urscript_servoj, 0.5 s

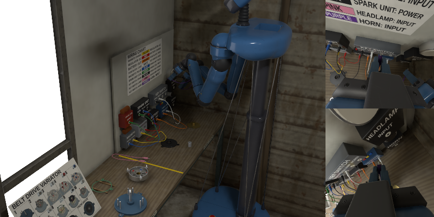R joints 12 1 124 16 -95 21, 518 -249 241, 54 16 -83, -34 -86 -39, 10. L joints -45 26 111 -29 -104 30, 533 -91 362, 66 1 -75, 1 -100 0, 11. Torso joints 788. Base. Camera -502 2209 1256, 39 -82 -41, -90 -43 1
servoj([0.2168, 0.0251, 2.1693, 0.2790, -1.6533, 0.3579]) # right
rq_move(227) # right
servoj([-0.7902, 0.4514, 1.9447, -0.5109, -1.8109, 0.5199]) # left
rq_move(226) # left
set_torso([0.788])
set_base([0.000, 0.000, 0.0000])

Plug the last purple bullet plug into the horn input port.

servoj([0.2465, 0.0484, 2.0811, 0.1927, -1.6430, -0.0101]) # right
rq_move(255) # right
servoj([-0.8067, 0.4561, 1.7860, -0.4502, -1.7502, 0.6123]) # left
rq_move(255) # left
set_base([0.000, 0.000, -0.0002])
